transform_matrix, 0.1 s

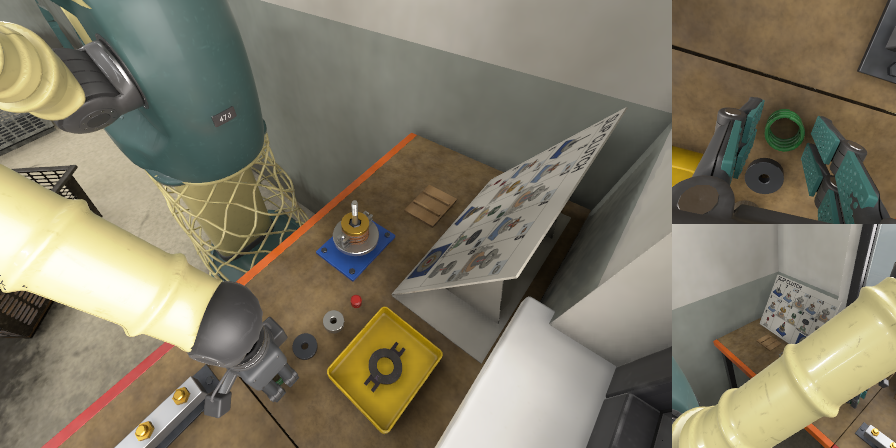R 681 -277 34, 0 0 -100, -100 -3 0, 51. Base. Camera 874 -261 588, -47 40 -79, 71 70 -7
matrix: 0.032 -0.999 0.000 0.681 -0.999 -0.032 0.000 -0.277 0.000 0.000 -1.000 0.034; gripper: 0.051
base: 0.000 0.000 0.000

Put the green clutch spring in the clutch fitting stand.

matrix: 0.032 -0.999 0.002 0.682 -1.000 -0.032 0.000 -0.277 0.000 -0.002 -1.000 0.025; gripper: 0.050
